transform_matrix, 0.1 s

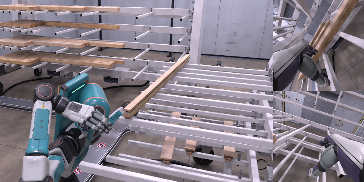R 333 -231 524, 32 38 -87, 95 -13 29, 93, tips 15 -10 122, 21 103 119, 4 105 123, -13 105 119, -28 102 98. L 302 655 69, 28 32 -90, -96 3 -29, 93, tips 15 10 122, 21 -103 119, 4 -105 123, -13 -105 120, -28 -101 98. Camera 745 -1036 1008, -28 89 -36, 95 31 1
right matrix: 0.002 0.947 0.323 0.333 0.915 -0.132 0.380 -0.231 0.403 0.294 -0.867 0.524; gripper: 0.093; thumb: 0.015 -0.010 0.122; index: 0.021 0.103 0.119; middle: 0.004 0.105 0.123; ring: -0.013 0.105 0.119; little: -0.028 0.102 0.098
left matrix: 0.062 -0.957 0.283 0.302 -0.946 0.034 0.323 0.655 -0.319 -0.287 -0.903 0.069; gripper: 0.093; thumb: 0.015 0.010 0.122; index: 0.021 -0.103 0.119; middle: 0.004 -0.105 0.123; ring: -0.013 -0.105 0.120; little: -0.028 -0.101 0.098

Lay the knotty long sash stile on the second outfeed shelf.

right matrix: 0.003 0.947 0.322 0.333 0.915 -0.132 0.381 -0.231 0.403 0.294 -0.867 0.523
left matrix: 0.073 -0.949 0.307 0.333 -0.931 0.046 0.363 0.654 -0.359 -0.312 -0.880 0.066; ring: -0.013 -0.106 0.119; little: -0.028 -0.102 0.098
